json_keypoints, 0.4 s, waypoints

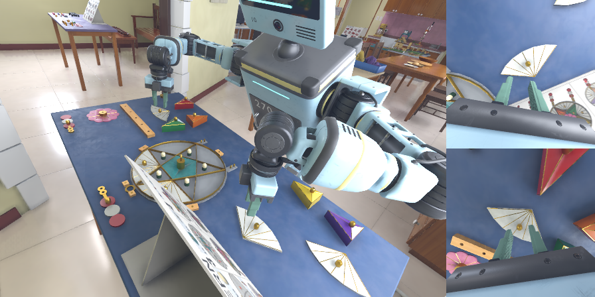R 405 -396 48, 0 0 -100, -71 71 0, 34. L 489 257 81, 1 0 -100, 65 76 0, 34. Base. Camera 811 449 495, -58 -57 -58, -76 63 14
{"right": {"points": [404.9, -396.4, 167.9, 423.9, -415.1, 47.8, 386.0, -377.0, 47.9]}, "left": {"points": [488.0, 257.9, 201.2, 506.6, 277.7, 81.3, 471.6, 237.0, 81.2]}, "base": [0.0, 0.0, 0.000]}

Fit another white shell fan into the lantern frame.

{"right": {"points": [405.1, -396.6, 167.6, 424.1, -415.3, 47.6, 386.2, -377.3, 47.7]}, "left": {"points": [474.1, 285.6, 172.1, 487.3, 309.2, 52.1, 460.4, 262.7, 52.0]}, "base": [-0.1, -0.1, 0.000]}
